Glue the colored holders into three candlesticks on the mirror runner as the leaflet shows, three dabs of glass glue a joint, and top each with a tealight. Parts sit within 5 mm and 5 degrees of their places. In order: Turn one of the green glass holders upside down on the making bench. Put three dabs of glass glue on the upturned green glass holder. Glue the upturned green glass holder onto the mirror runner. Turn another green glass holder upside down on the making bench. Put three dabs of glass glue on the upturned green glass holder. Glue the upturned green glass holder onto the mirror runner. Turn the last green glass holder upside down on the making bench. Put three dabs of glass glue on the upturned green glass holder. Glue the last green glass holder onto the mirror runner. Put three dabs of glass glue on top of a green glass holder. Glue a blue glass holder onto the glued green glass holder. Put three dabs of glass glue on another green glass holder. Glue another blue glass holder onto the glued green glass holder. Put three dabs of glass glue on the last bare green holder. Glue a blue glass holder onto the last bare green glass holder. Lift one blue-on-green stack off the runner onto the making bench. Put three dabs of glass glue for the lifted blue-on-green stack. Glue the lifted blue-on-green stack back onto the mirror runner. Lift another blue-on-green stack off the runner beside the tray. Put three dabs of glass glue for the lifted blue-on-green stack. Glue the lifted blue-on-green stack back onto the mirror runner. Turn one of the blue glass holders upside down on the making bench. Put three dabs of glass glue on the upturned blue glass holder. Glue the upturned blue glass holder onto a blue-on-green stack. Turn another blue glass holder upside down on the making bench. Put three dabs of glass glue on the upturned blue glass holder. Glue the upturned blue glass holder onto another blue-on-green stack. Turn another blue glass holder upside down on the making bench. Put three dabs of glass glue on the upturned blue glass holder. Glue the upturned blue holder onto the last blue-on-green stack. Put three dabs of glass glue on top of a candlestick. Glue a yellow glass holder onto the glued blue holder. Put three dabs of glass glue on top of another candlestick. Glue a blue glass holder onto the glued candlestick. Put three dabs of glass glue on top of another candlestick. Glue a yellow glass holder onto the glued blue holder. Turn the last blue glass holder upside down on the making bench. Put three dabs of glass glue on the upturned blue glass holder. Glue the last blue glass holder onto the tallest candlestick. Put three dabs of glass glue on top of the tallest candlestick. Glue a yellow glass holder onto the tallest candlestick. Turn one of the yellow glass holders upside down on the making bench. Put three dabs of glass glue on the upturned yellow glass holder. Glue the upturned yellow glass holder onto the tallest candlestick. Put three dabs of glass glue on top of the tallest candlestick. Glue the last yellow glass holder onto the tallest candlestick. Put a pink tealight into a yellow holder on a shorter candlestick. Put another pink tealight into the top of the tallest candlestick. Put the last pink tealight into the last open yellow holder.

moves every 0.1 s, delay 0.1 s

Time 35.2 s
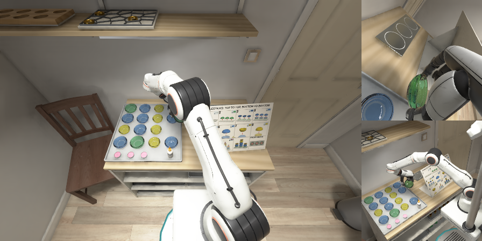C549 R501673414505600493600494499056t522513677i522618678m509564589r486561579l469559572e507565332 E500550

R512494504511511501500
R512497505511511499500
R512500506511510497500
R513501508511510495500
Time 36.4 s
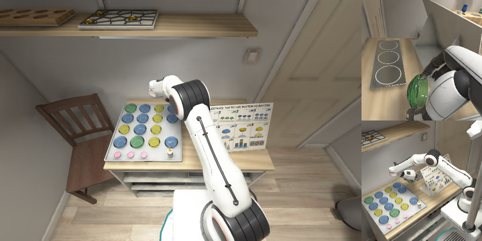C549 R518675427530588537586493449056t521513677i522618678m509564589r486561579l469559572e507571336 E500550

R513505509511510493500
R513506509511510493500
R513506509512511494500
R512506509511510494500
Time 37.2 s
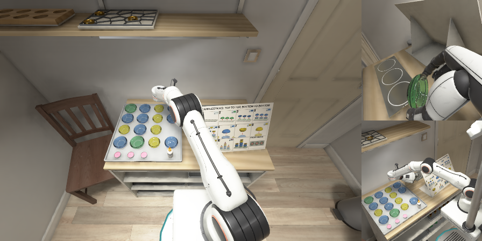C549 R529680436557566549566498425056t521513677i521618678m509564589r486561579l469559572e505591345 E500550

R501508499506501495500
R500510499505500495500
R499509499505499495500
R499509498504499495500
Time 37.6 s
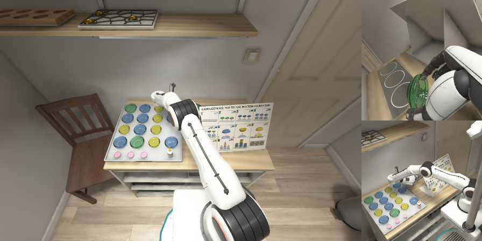C549 R530684437564556553564500423056t521514677i521618678m509564589r486561579l469559572e503599346 E500550

R500508499504500496500
R501506499503500497500
R501504499502500497500
R501501499
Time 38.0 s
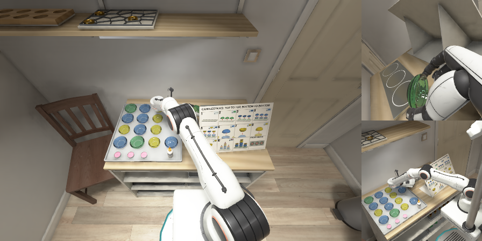C549 R530688437567549556564500423056t521514677i521618678m509564589r486561579l469559572e502604347 E500550

R501500498501500500500
hold
R501498499
hold
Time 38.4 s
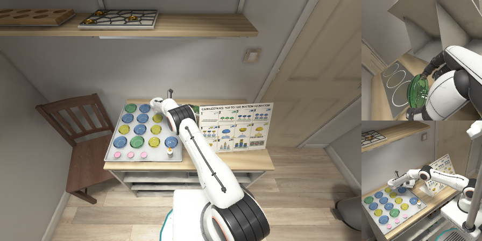C549 R530688437568547557564500423056t521514677i521618678m509564589r486561579l469559572e502605347 E500550

hold
hold
R501500499
R501501500
R500501500499500501500
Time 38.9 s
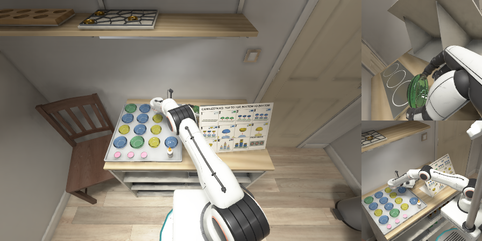C549 R530688437567547557564500423056t521514677i521618678m509564589r486561579l469559572e502606347 E500550

R500502498498500501500
R499502497498500502500
R498501496498500502500
R497499496498500502500
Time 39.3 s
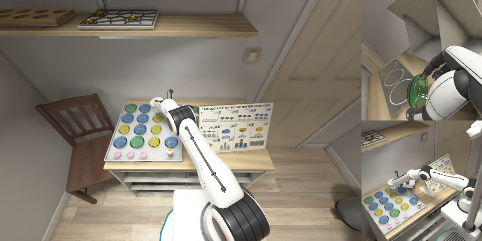C549 R530690437567550555564499423056t521514677i521618678m509564589r486561579l469559572e502606347 E500550

R497500496498500503500
R497499496499500503500
R497499496498500503500
R497499496497500504500
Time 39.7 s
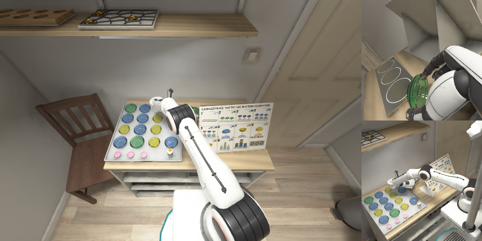C549 R528691435565554554564500423056t521514677i521618678m509564589r486561579l469559572e501604346 E500550

R497498496496500505500
R497498496495500506500
R497499496494500508500
R498499496492500509500
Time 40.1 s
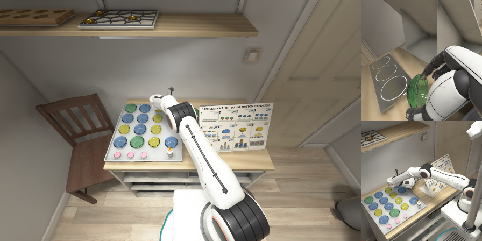C549 R526691434560562550564500423056t522514677i522618678m509564589r486561579l469559572e502601346 E500550

R499499497491500510500
R499500497491500511500
R499501497493500509500
R499501497495500507500
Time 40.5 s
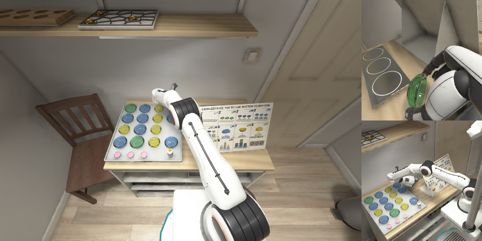C549 R524691433550576542564500423056t524514677i522618678m509564589r486561579l469559572e504596346 E500550

R501499499500500500500
Rt498510499
R501500500
hold
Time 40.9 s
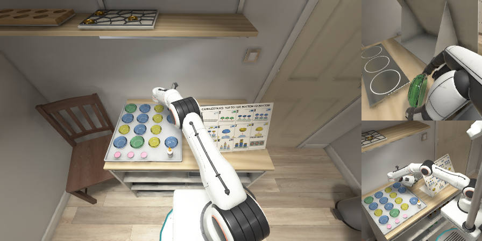C549 R524691432549577541564500424055t523514677i522618678m509564589r486561579l469559572e505595346 E500550

hold
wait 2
R501499499501500499500
R501498499502500499500
R502497499503501498500
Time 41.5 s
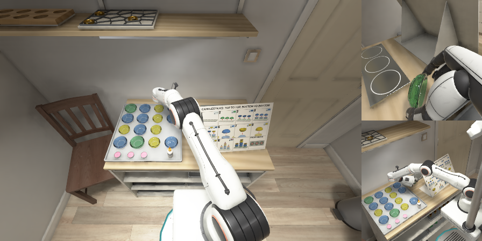C549 R524691433550576541564499423055t522514676i522618678m509564589r486561579l469559572e505596346 E500550

R504496500504500496500
R504497501504500495500
R504498502504500495500
R504499502505500495500
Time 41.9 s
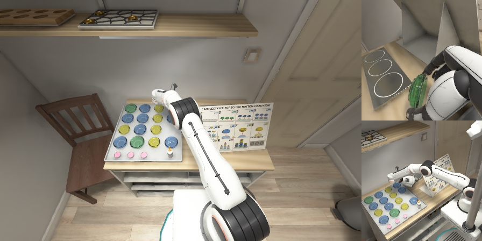C549 R525690433553572545564500423055t522514676i521618678m509564589r486561579l469559572e504596346 E500550

R505500501505500495500
R505500502504500495500
R504499502504500495500
R504500502504500495500
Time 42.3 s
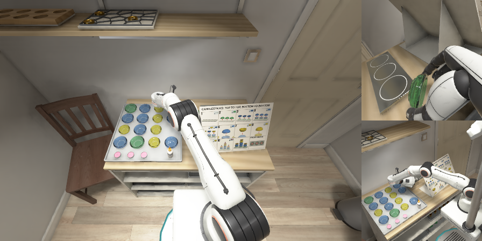C549 R527690435559565549564500423055t521514676i521618678m509564589r486561579l469559572e503599346 E500550

R504500502504500495500
R504500502504500495500
R504501501504500496500
R502502500503500497500
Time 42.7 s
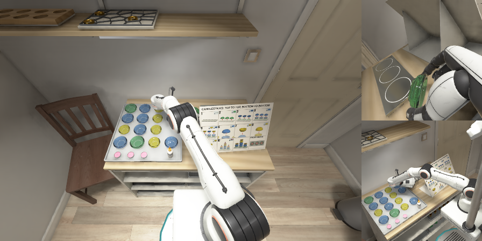C549 R529690436563557552564500423055t521514676i521618678m509564589r486561579l469559572e503603347 E500550

R500502498
R498502496
R498501496499500501500
R497500496499500502500
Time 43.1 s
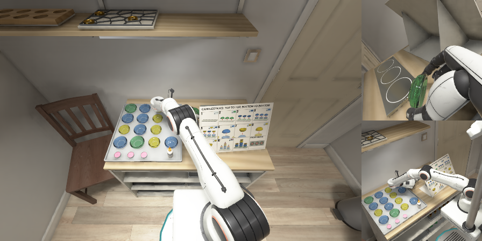C549 R529692436565554554564500423055t521514676i521618678m509564589r486561579l469559572e502605347 E500550

R497500496498500503500
R497499495497500503500
R497499496496500504500
R497499496496500506500
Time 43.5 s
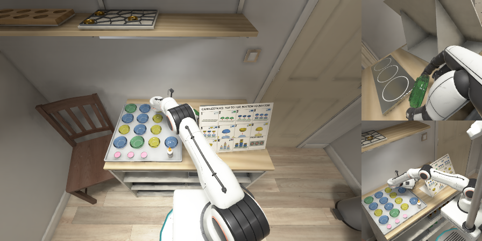C549 R527692435563558552564500423055t522514676i522617678m509564589r486561579l469559572e502604346 E500550

R498499497495500507500
R498499496493500508500
R498499497493500509500
R499499497492500510500
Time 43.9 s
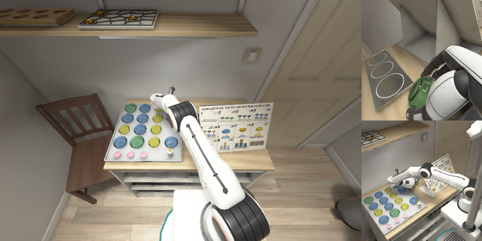C549 R525693433557567547564499423055t522515676i522617678m509564589r486561579l469559572e503600346 E500550

R499500497492500511500
R500500498494500508500t500512500i500489499
R501500498496500505500t499509500i500491499
Rt499498500i499501500m500499504r500499503l501499503
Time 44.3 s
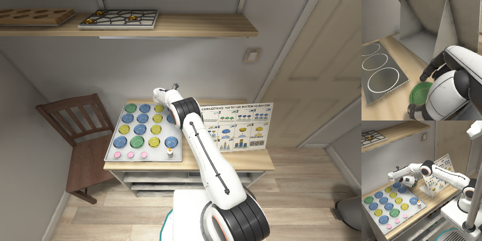C549 R524694432547579539564500423039t522524676i522606678m509564589r486561579l469559572e506596347 E500550

R501498499501500499500t499500501i499498501m500498517r500496515l501496513
Rt500503501i500498501m500498516
Rt500505500
Rt500507500i500494500
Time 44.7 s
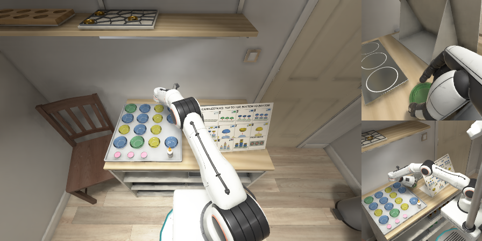C549 R524694432547580539564500423033t521527677i521603678m509562603r486557592l470555583e506596347 E500550

Rt500506500i499494500
Ri500499500
Rt500498499i500502499
R500496500500499500500t500491499i500508499
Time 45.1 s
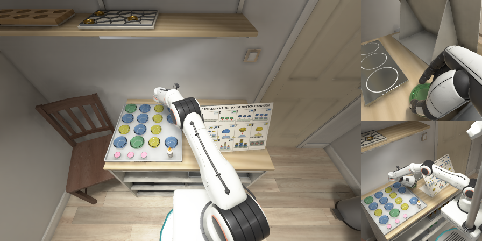C549 R524694432547580539564500423025t522534677i521600679m509562605r486557594l470555585e506596347 E500550

R500492499499499501500t500483499i500515499
R499486498498498502500t500484500i500516500
R498480498497496503500i500509500
R495475497496494504500
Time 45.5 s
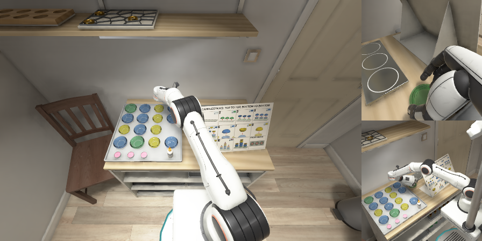C549 R523691432545581538566500425047t521519676i522614678m509562605r486557594l470555585e506592346 E500550

R492472495495493504500t500499500
R486472488494491504500
R480472482492489503500
R476471476491488503500
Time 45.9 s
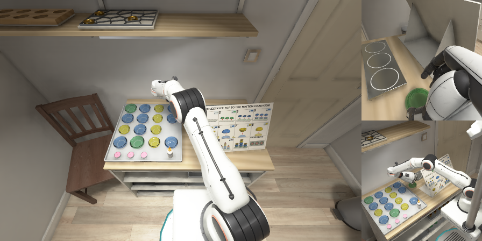C549 R518680429535586537574499433053t521515676i522617678m509562605r486557594l470555585e506579341 E500550

R474471473490487503500
R475473471490486502500
R477476470490486502500
R479478469490486502500
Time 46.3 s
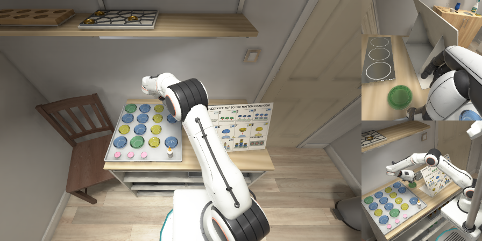C549 R507668418524592531587494450053t521515676i522617678m509562605r486557594l470555585e505564331 E500550

R481480468489486502500
R482481467489485501500
R483481467490486501500
R484484467490486501500
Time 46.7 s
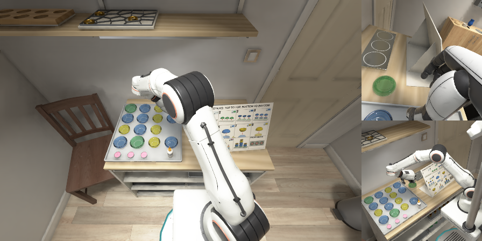C549 R497660404516596521596491473053t521515676i522617678m509562605r486557594l470555585e505553319 E500550

R486488468490486501500
R488490471490487500500
R491490475491489500500
R494493482494492500500
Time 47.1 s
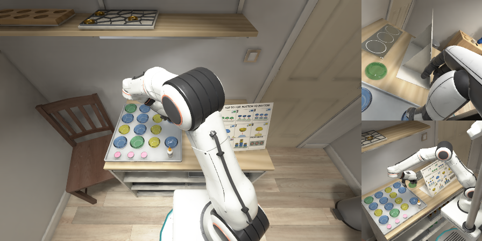C549 R490654390511599510599489496053t521515676i522617678m509562605r486557594l470555585e507545309 E500550

R496496488496495501500
R498498494
hold
hold
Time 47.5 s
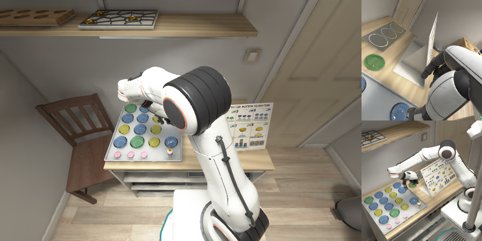C549 R488652384510599505599490505053t521515676i522617678m509562605r486557594l470555585e508542305 E500550

hold
Ri500501501m500500501
Rt500494502i502509502m499501514
Rt500483502i506515502m498512541
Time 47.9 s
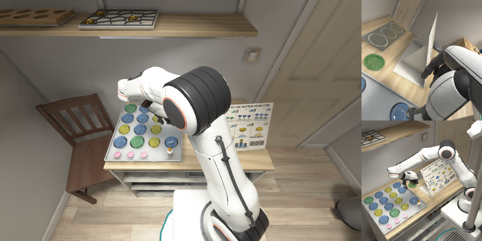C549 R488652384510599504599490505054t521515676i522618679m509562606r486557594l470555585e508542306 E500550

Rt500477500i509524499m499550564
Rt500480498i509522497m501580553
Rt500486497m502570526
Ri503505499
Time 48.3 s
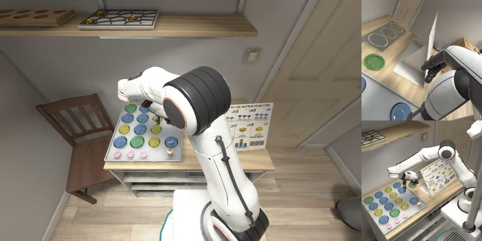C549 R488652384510599504599490505125t521489677i532646678m508626677r486557594l470555585e508542306 E500550

Rm501513500
hold
Rm500502500
Rt500505502i500497501m500499500
R501499496500499500500t500512502i500491501m500493500
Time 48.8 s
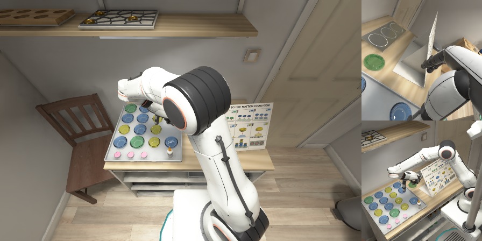C549 R488652384510599504599490505136t521485675i534648677m509649678r486557594l470555585e508542306 E500550

R500499493498497499500t500516501i500487501m500488500
R498498487496493499500t500511500i500489500m500489500
R496497482494490499500i500490500m500489500
R494497476492488499500i500490500m500489500
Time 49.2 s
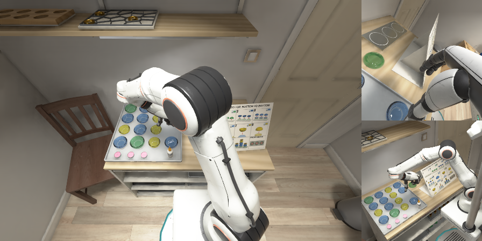C549 R487652381511599502599489510115t521500679i533635678m509638678r486557594l470555585e508541304 E500550

R493497474491486499500t500501498i500490500m500488500
R492497474491485499500t500508500i500490500m500488500
R493498475490486498500t500512500i500490500m500488500
R493500476490486498500t500511500i500490500m500488500
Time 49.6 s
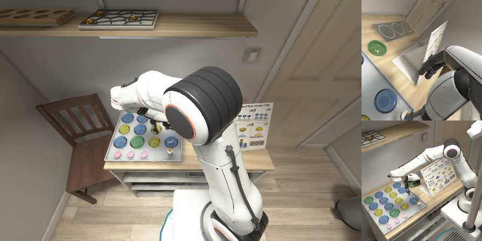C549 R484651370513599492594490532098t521504677i533622678m509623678r486557594l470555585e510538298 E500550

R494502478490485498500t500510500i500491500m500495500
R495501479490485498500t500510500i500495500m500494500
R494501479490486497500t500499500i500499500m500498500
R494501481491486497500t500502499i500496499m500494499r500500498l500501498
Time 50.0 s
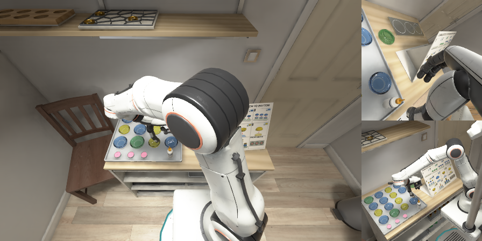C549 R481651360520596481584493554072t521518677i533610679m509613678r486557594l470555585e510536293 E500550

R495503482490486497500t500502500i500499500m500499500r500500499l501500500
R496504483490486497500t500505500r499500500
R496504484491486497500t500502500i500501500m500501500r500500501l500500501
R495504485491486496500t500503500i500501500m500501500
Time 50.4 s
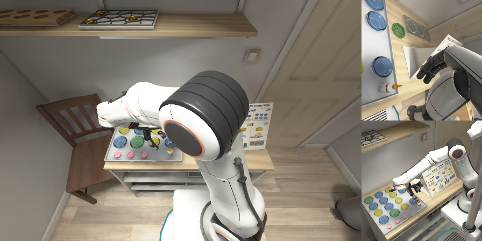C549 R479653351531591472570498571067t521520677i533609678m509609678r486557593l470555584e509536291 E500550

R495505485490486496500
R496505487490486496500
R496504488491486496500
R496505489490486495500
